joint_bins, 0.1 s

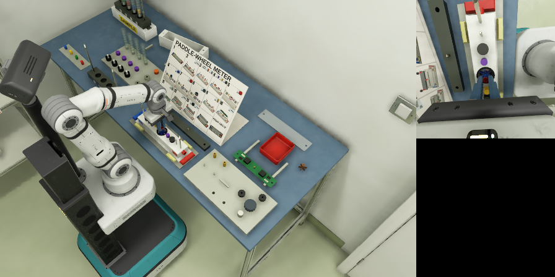R joints 1 -19 140 0 59 -91, 303 -6 62, 1 -1 -100, -100 0 -1, 12. Torso joints 352. Base. Camera -207 -819 1356, 39 40 -83, 72 -69 0

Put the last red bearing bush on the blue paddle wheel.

128 128 128 128 127 128 22 128 128 128 128
